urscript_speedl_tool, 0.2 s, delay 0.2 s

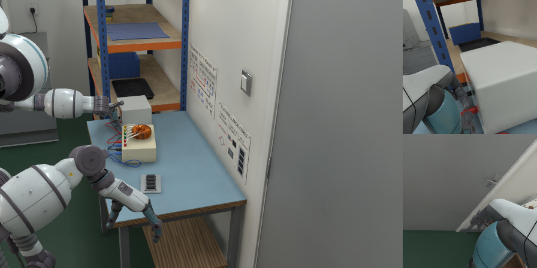R -159 870 1010, 0 100 0, 97 0 -24, 119, tips 21 -14 152, 30 130 154, 6 130 154. L -401 1134 2161, 30 92 24, 32 14 -94, 0, tips 23 -45 133, 27 -70 137, 9 -56 79. Base. Camera 1974, 2 48 88, 100 -4 0

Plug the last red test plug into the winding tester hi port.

speedl(in_tool([0.000, 0.000, 0.000, 0.00, 0.00, 0.00]), a=5) # right
rq_move(0) # right
set_thumb([0.000, 0.000, 0.000]) # right
set_index([0.000, 0.000, 0.000]) # right
set_middle([0.000, 0.000, 0.000]) # right
speedl(in_tool([-0.005, 0.002, -0.048, 0.00, 0.00, 0.00]), a=5) # left
rq_move(253) # left
set_thumb([0.001, 0.006, 0.001]) # left
set_index([-0.001, -0.005, 0.002]) # left
set_middle([0.000, 0.000, 0.000]) # left
set_base([0.000, 0.000, 0.00])
